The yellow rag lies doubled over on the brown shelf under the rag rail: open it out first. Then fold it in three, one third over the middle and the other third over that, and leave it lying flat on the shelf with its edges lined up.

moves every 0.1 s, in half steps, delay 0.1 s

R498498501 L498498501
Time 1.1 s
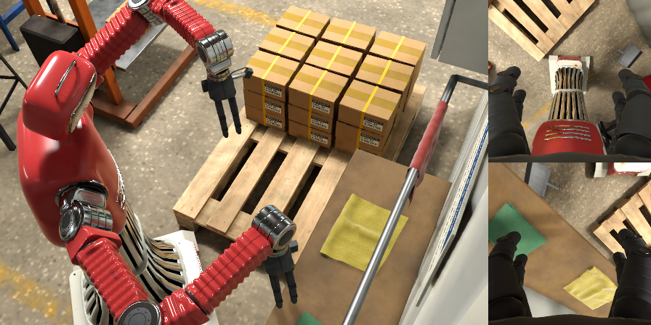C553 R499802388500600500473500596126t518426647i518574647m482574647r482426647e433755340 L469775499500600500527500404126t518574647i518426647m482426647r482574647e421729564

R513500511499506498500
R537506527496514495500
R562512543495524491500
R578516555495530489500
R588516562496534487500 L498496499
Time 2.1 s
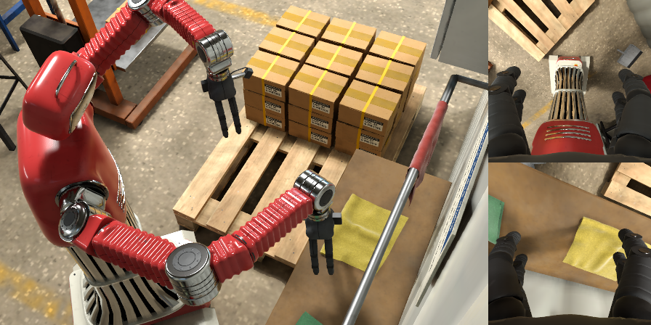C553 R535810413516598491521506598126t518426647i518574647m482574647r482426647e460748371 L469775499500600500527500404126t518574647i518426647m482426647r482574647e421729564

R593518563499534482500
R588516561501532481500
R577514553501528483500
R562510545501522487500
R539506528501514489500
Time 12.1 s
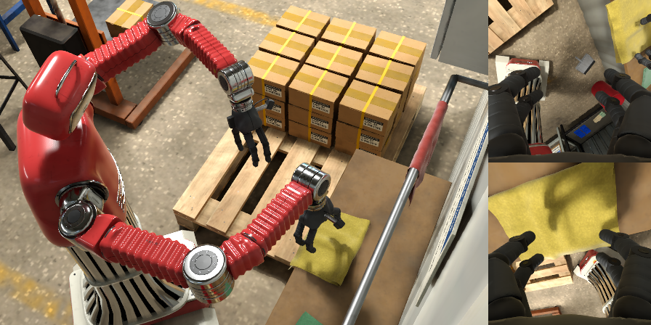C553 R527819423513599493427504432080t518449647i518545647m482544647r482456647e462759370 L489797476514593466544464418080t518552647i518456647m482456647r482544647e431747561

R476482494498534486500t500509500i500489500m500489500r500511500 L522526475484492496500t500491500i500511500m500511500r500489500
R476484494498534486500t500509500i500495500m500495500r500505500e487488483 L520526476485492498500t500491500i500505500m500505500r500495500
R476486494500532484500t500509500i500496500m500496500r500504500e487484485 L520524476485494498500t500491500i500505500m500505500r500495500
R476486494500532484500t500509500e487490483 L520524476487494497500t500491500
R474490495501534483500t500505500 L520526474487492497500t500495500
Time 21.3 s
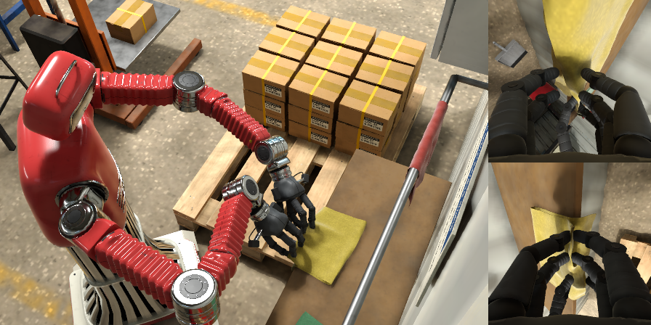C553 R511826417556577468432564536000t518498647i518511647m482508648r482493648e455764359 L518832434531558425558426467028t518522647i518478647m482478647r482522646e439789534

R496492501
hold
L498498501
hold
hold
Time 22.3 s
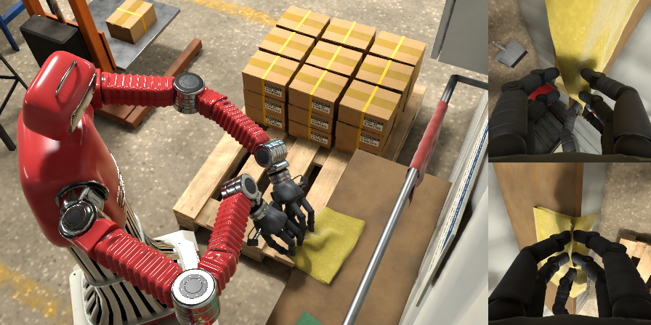C553 R511826417556577468432564536000t518498647i518511647m482508648r482493648e455764359 L518833433531558425558426467028t518522647i518478647m482478647r482522646e439790533

hold
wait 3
L499498498i500499500m500499500r500501500
L503500495t500504500i500496500m500495500r500505500
L506500492t500508500i500492500m500492500r500508500
L510500493
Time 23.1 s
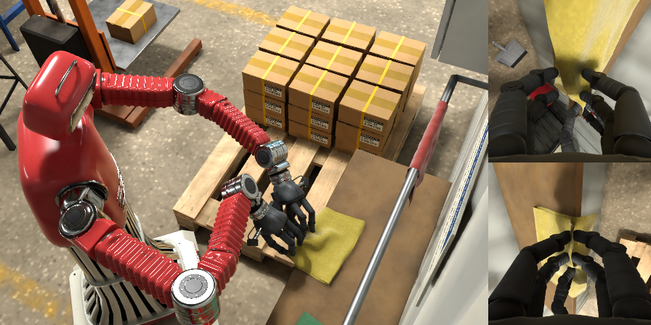C553 R511826417556577468432564536000t518498647i518511647m482508648r482493648e455764359 L518833433531558425558426467032t518524647i518476647m482476647r482524646e439790532

L516496491i500495500m500495500r500505500
L518494491
L515492494
L512490497
L509484502
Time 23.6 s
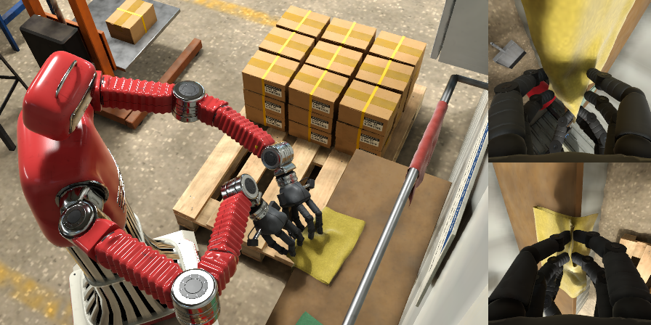C553 R511826417556577468432564536000t518498647i518511647m482508648r482493648e455764359 L523832431531558425558426467044t518530647i518470647m482469647r482530647e439790525

L505482505
hold
L501494504
hold
hold
hold
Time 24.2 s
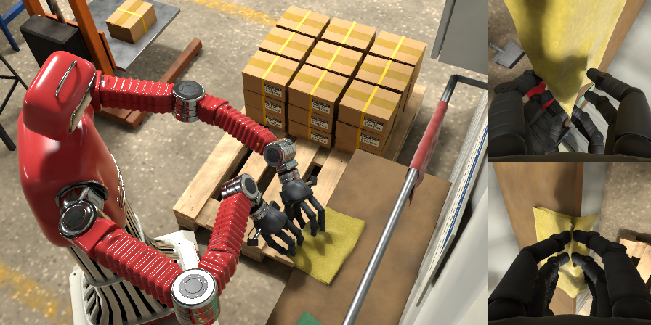C553 R511826417556577468432564536000t518498647i518511647m482508648r482493648e455764359 L524830432531558425558426467044t518530647i518470647m482469647r482530647e439789524

L499498504t500498500i500502500m500502500r500498500
L499500513t500494500i500505500m500505500r500495500
L503500520t500491500i500509500m500509500r500492500
L506500523t500489500i500511500m500511500r500490500
L507500525t500494500i500511500m500511500r500489500
L508500529t500494500i500505500m500505500r500495500
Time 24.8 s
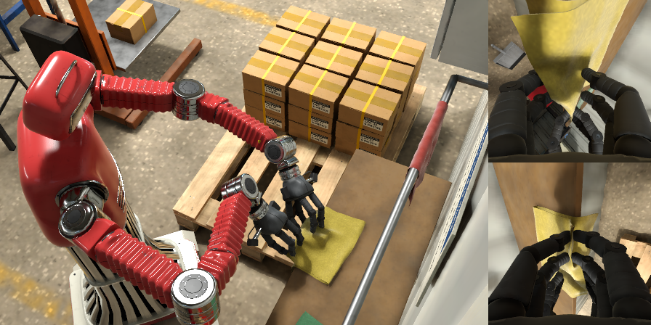C553 R511826417556577468432564536000t518498647i518511647m482508648r482493648e455764359 L525831436531558425558426467024t518519647i518479647m482479647r482522647e439790528

L507500531i500504500m500505500r500495500
L506500529t500496499i500505499m500505499r500496499
L506498529t500491496i500513495m500513495r500488495
L506496529t500499500i500501500m500501500r500499500
L505496524t500502501i500497501m500497501
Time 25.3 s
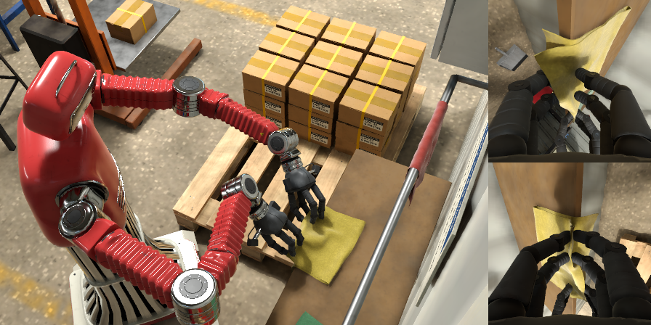C553 R511826417556577468432564536000t518498647i518511647m482508648r482493648e455764359 L527831444531558425558426467008t518513646i518488645m482488645r482513645e439791531

L503496518
L501496510
L499496504
hold
hold
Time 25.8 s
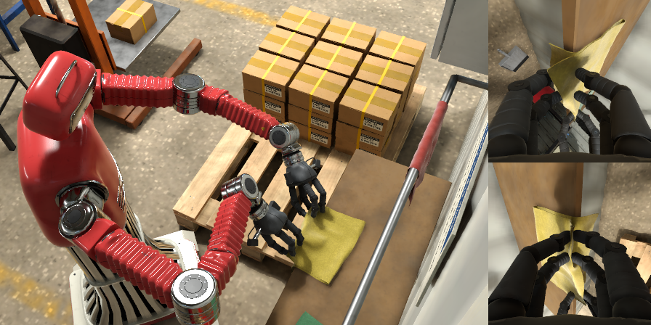C553 R511826417556577468432564536000t518498647i518511647m482508648r482493648e455764359 L528831448531558425558426467013t518514646i518486646m482485646r482515646e439791534

hold
hold
L498496499
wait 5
L496496507t500497500i500502500m500502500r500498500
L492496515t500495500i500504500m500504500r500496500
L490496517t500495500r500496500
L491496513498500501500t500495500i500504500m500504500r500495500
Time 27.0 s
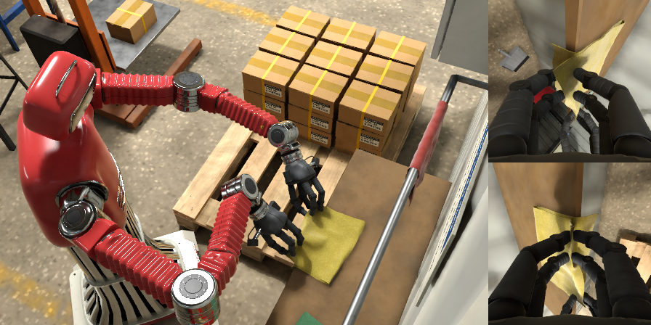C553 R511826417556577468432564536000t518498647i518511647m482508648r482493648e455764359 L527831450531558425558426467006t518510647i518488646m482488646r482512646e439791537

L493498506t500495500i500504500m500504500r500495500
Lt500495500i500504500m500504500r500495500
Lt500495500i500504500m500504500r500495500
Lt500494500i500505500m500504500r500495500
Lt500494499i500506499m500505500r500495500
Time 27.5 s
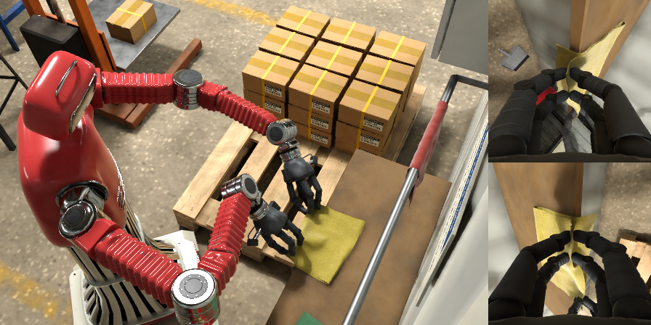C553 R511826417556577468432564536000t518498647i518511647m482508648r482493648e455764359 L527831451531558424558426467000t518506648i518491647m482492647r482507647e439792539

Lt500496499i500508499m500506500r500494500
Lt500497498i500503498m500508499r500494499
Lt500490496i500512495m500511495r500488495
Lt500477488i500528484m500526484r500473483
Lt500468480i500541472m500539471r500461470
Lt500466477i500544467m500542467r500458466
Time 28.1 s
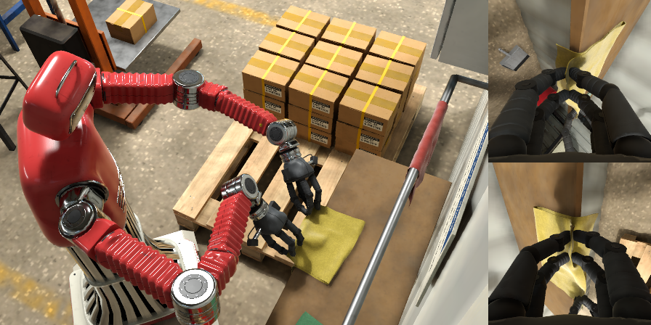C553 R511826417556577468432564536000t518498647i518511647m482508648r482493648e455764359 L526831451531558424558426467000t518505648i518491648m482494648r482505648e439792539

Lm500541468
hold
Li500544468
hold
hold
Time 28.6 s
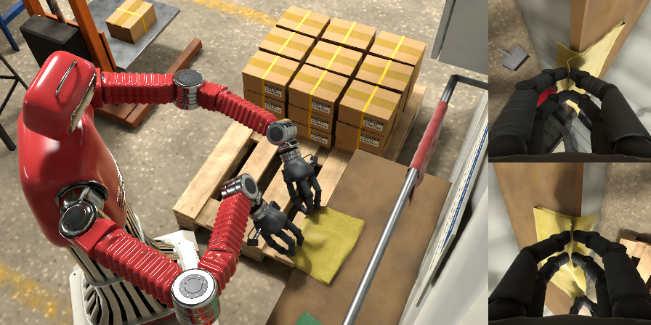C553 R511826417556577468432564536000t518498647i518511647m482508648r482493648e455764359 L527831451531558424558426467000t519504648i518491647m482495647r482504647e439792539

hold
hold
hold
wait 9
Le497514497
Le495522495
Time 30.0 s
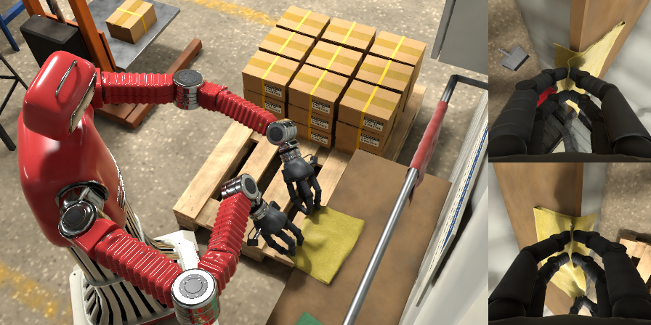C553 R511826417556577468432564536000t518498647i518511647m482508648r482493648e455764359 L527831451531558424558426467000t519504648i518491647m482495647r482504647e438792539

R501486496499498502500 L499482498499498498500
R504470491500496506500 L504460493499496498500
R508454485502496508500 L507440490499494496500
R512440484505498509500 L508426485498492492500
R512432484505498511500 L509418489499492490500
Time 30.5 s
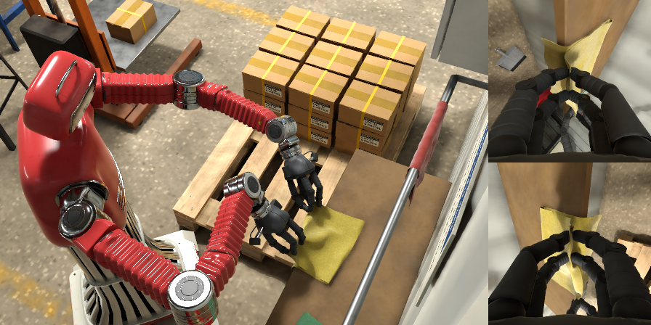C553 R513819415553579470428561534000t518498647i518511647m482508648r482493648e453761356 L528823449534556425558424470000t519504648i518491647m482495647r482504647e439789539

R515424486505498511500e488472493 L509410487499492490500
R512422484503496510500e488468495 L504410486498494492500
R512418482500494508500e488470495 L502408485498494492500
R512416482498494507500e491474498 L501410487496492493500
R512412482498492507500e492472500 L498406486496492493500
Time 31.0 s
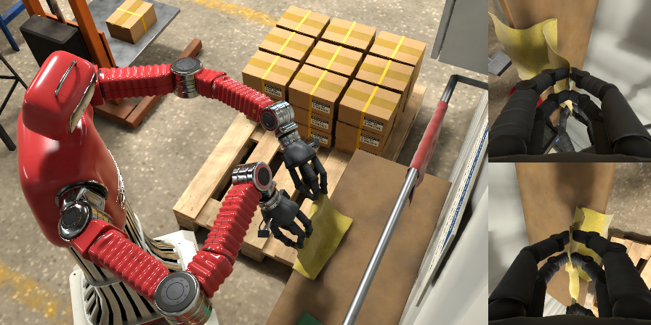C553 R516800411546585474422553533000t518498647i518511647m482508648r482493648e450753355 L530800446544552427553419474000t519504648i518491647m482495647r482504647e440776540

R511410480495488505500e492470502 L496408487495492497500
R512412478493484506500 L491408484494492500500
R515418473490480507500t501529480 L488414479492490500500
R522422467487474506500 L487418477490488503500
R526430466485470504500 L485426475490488507500
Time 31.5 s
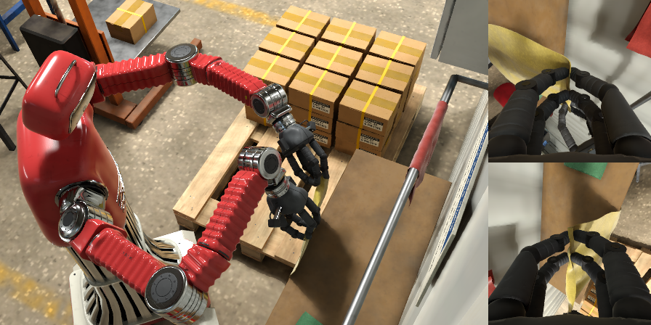C553 R521778405544586475415549518000t518498646i518511647m482508648r482493648e448747355 L529776441551547428554417484000t519504648i518491647m482495647r482504647e440762539

R526438466485470504500 L482434474488488510500
R527446470485468504500 L482442474487486512500
R525454472483468505500 L483448476487486514500
R526462474482468503500 L482454474486486516500
R526466476482470503500 L482460474484484517500
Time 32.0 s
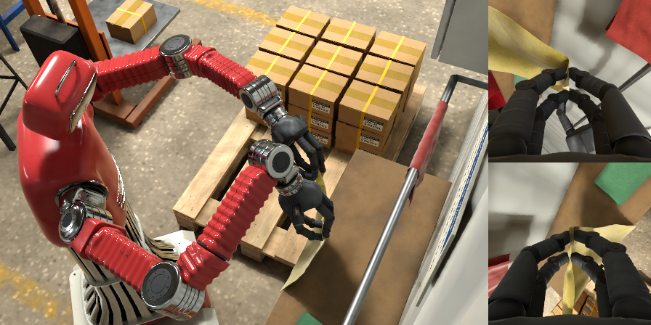C553 R528764397547585476412545487000t518499646i518511647m482508648r482493648e447743356 L525761435554545429564423500000t519504648i518491647m482495647r482504647e439753535

R525470478482470503500 L482464474482484518500
R524474481482470503500 L484468471481484520500
R522478483482472503500e500488506 L484472473481482522500
R520480484485476504500 L484476473480482524500
R516484489486478502500 L486480479480482524500
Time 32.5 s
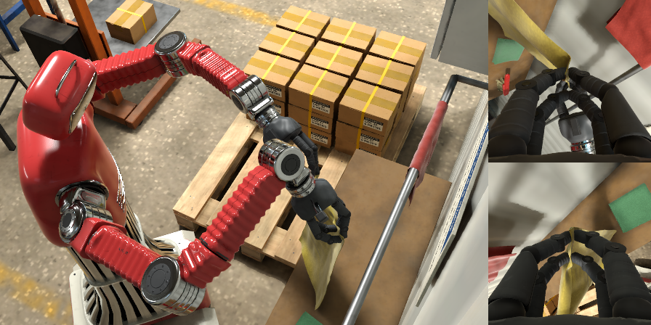C553 R535757392551583476418537457000t517499646i518511647m482508648r482494648e448740358 L522753428557543431575437523000t519504648i518491647m482495647r482504647e437747530

R514488492486480502500 L488484480480482524500
R512490490486482502500 L490484480479484522500
R510490493488484501500 L491486482479484522500e494484487
R509492495488484501500 L491488484480484524500
R509494495490486503500m500457468 L489490482480484524500
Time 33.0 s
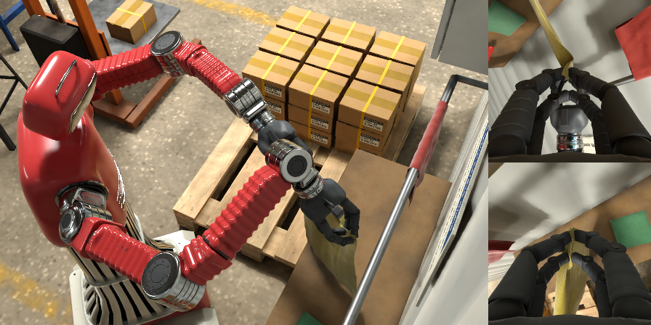C553 R539755390553581475425530441000t517499646i518511647m482508647r482494648e448740359 L520750423559543431580459543000t519504648i518491647m482495647r482504647e436744527

R509494495490486503500 L489492484479484522500
R508494498490488501500 L492492486479484522500
R505494496490488501500 L492494488480484524500
R505494496490488501500 L492494486480484524500
R506496498492488502500 L492494486479484522500
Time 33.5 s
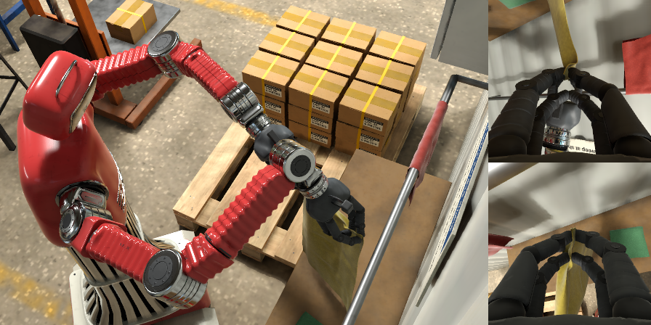C553 R542754389554580474434522428000t518500646i518511648m482508648r482494648e449739360 L518749419559543432578490562000t518503648i518491647m482495647r482504647e435741523

R504496501492490502500 L492494488479484522500
R504494499490490501500 L493494490478484525500
R504494499490488501500 L492494488478484525500
R502494499492488502500 L490494488479484522500
R502496499492490502500 L490494486481484522500
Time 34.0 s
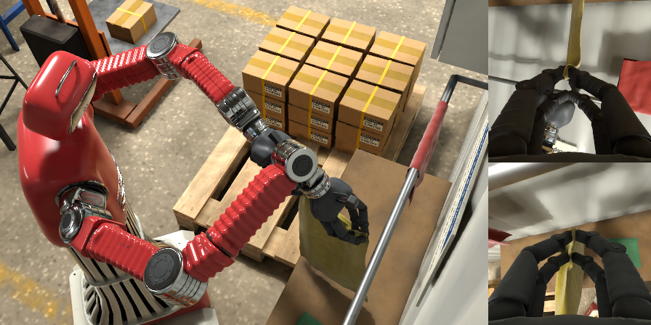C553 R544754389556579473442515420000t518500646i518511648m482508648r482494648e449739361 L516748415560542432567519572000t518503648i518491647m482495647r482504647e434740521

R502494501492490500500 L490494488481486522500
R501494502492492500500 L490496488483488519500
R500496500494494502500 L493496491485490514500
R500496500496494501500 L493500491491492511500
hold
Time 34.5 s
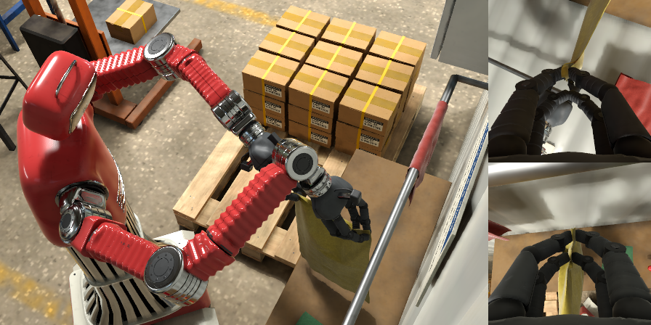C553 R545753389557578473447509416000t518500646i518512648m482508648r482494648e449739361 L515747413561542433555540574000t519504648i518491647m482495647r482504647e434739519

L497496497498498501500
hold
hold
hold
hold
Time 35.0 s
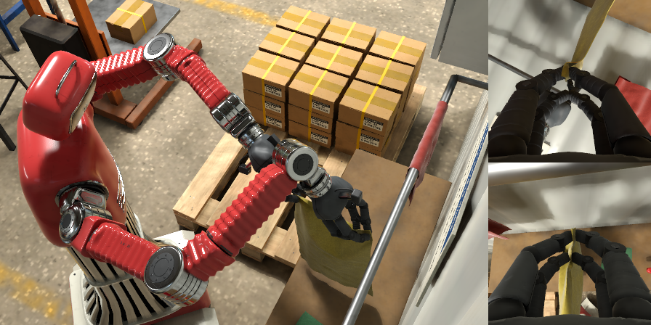C553 R545753389557577473449508415000t518500646i518512648m482508648r482494648e449739361 L515748412561542433552543574000t519504648i518492647m482495647r482504647e434739519

hold
hold
hold
R498496501
hold
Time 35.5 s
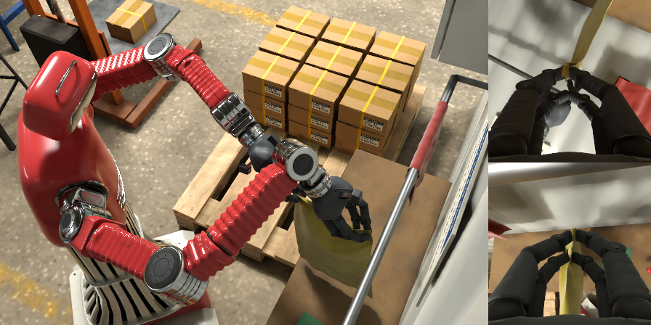C553 R545753389557578473449508415000t518500646i518512648m482508648r482494648e449739361 L515748412561542433552543574000t519504648i518492647m482495647r482504647e434739519

hold
hold
hold
hold
hold
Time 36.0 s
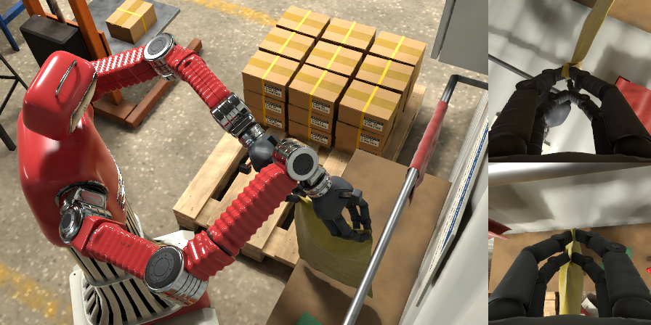C553 R545753389557578473449508415000t518500646i518512648m482508648r482494648e449739361 L515748412561542433552543574000t519504648i518492647m482495647r482504647e434739519

hold
R496498501498498501500 L494496502499500502500
R492498502499498502500 L493498504500498506500
R489498505501498502500 L490498507503500503500
R485498506503498503500 L485498506508502500500
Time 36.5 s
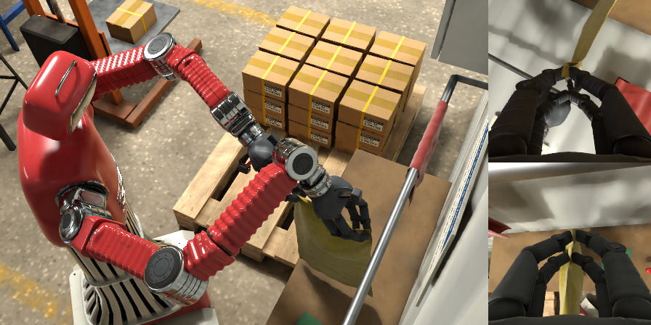C553 R544753390556578473449507414000t518500646i518512648m482508648r482494648e449739361 L514748413561543433550544574000t519504648i518492647m482495647r482504647e434738520

R484500509505498503500 L484500509512502499500
R484502509505498503500 L484502509513502501500
R486506508505500503500 L486504508511502501500
R488508510505500503500 L488506508508502500500
R493510510503498503500 L490508507506502500500
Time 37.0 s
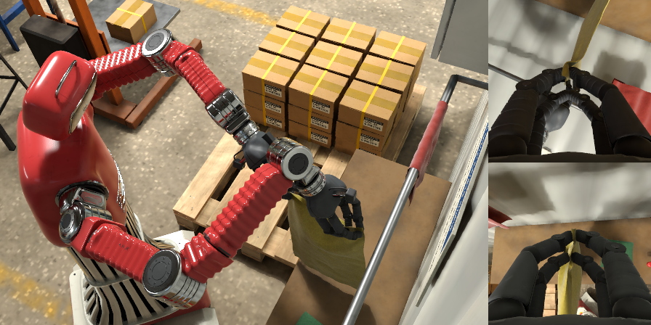C553 R541755392555580477450509414000t518500645i518512648m482508648r482494648e448740360 L510749415559549436552537577000t519504648i518492647m482495647r482504647e433736521

R496512509 L494512508504502501500
R504518513502498499500i500456468 L504518513506502498500
R512524521504498499500 L514524519509500495500
R521532529505498496500e510508507 L520532528513500494500
R527540536505496496500e511506511 L524538533517502495500
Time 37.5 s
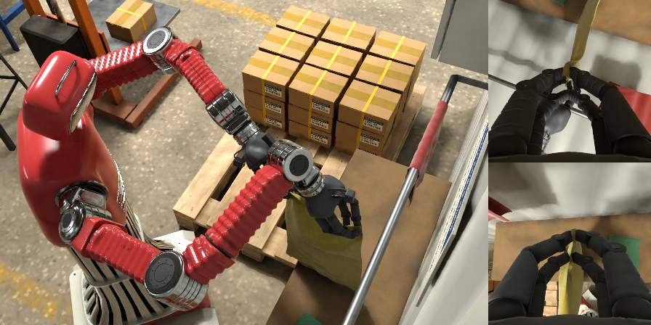C553 R542760397555581480452511413000t518500645i518512648m482508648r482494647e450742361 L512755419560552439553531579000t519504648i518492647m482495647r482504647e434737524

R528544540505494495500e515516510 L527542538517502495500
R531544543504494493500e515520510 L530544541517502495500
R531544543506494490500 L532542541515500496500
R531544543505492488500 L533542543515500496500
R531544543505492488500 L530542541513500494500
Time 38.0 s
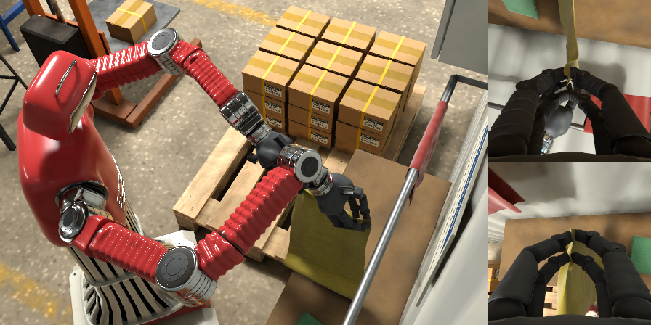C553 R551773408560578486457518412000t518500645i518512648m482508648r482494647e455746364 L520767430561558447555517582000t519504648i518492647m482495647r482504647e436742527

R531544543505494488500 L532542541513502494500
R531544545503492489500 L533544543513502496500
R531546545503492489500 L535544544513500496500
R531546543503492489500 L533544543513500496500
R530544541505494488500 L532544541513500496500
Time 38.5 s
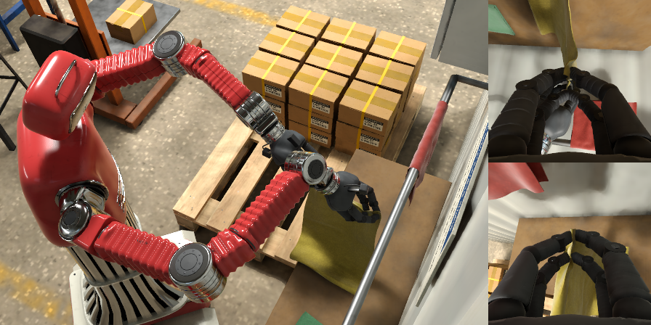C553 R560786420568573493465525410000t518500645i518512648m482508648r482494647e460752369 L529779442563562453556505582000t519504648i518492647m482495647r482504647e438748531

R533546543505492488500 L532544541513500494500
R532546541506492490500 L532544539513500494500
R532548541506492490500e518520526 L534546540513500494500
R532546539506492490500 L534546538513500494500
R532546539506490492500 L534546538512500492500
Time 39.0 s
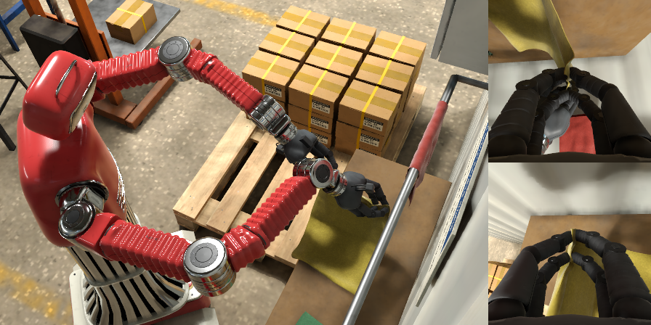C553 R569799432575566501473532409000t518500645i518512648m482508648r482494647e465758376 L539792453566564461557492582000t519504648i518492647m482495647r482504647e439755532

R533546536508490492500 L531546537512500492500
R534546538508490492500 L532548539512500492500
R534548538508490492500 L534548538512500492500
R534546538509490493500 L533548536512500492500
R534546534510490493500 L533548534512500490500
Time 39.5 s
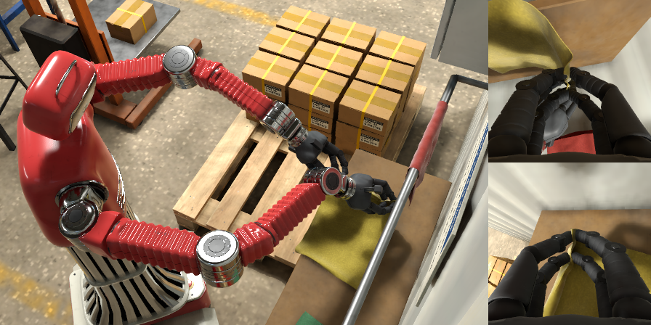C553 R578812443578561513484539410000t518500645i518512648m482508648r482494647e469767385 L548806464570564468556479580000t519504648i518492647m482495647r482504647e441764531

R534546534510490493500 L531550535512500490500
R534546532509490495500 L531552535511500489500
R531540531510492497500 L530550531509500489500
R528536525510494499500 L526544526507502490500
R522526519508494500500 L518534520506502492500
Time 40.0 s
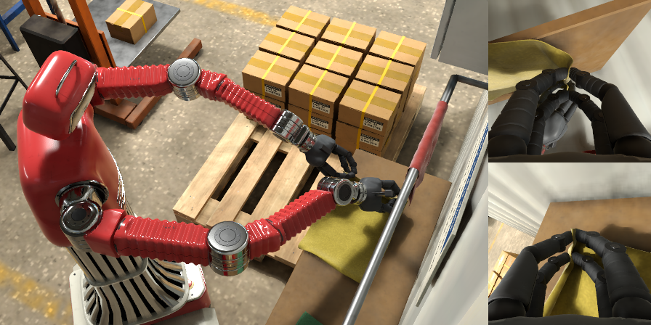C553 R587825452579557524492548413000t518500645i518512648m482508648r482494647e472777397 L557820473575561473554467577000t518504648i518492647m482495647r482504647e441774528

R516520514506496500500 L512524513
R508508506504498499500 L506510507501500498500
Li500542470
L500498500
hold
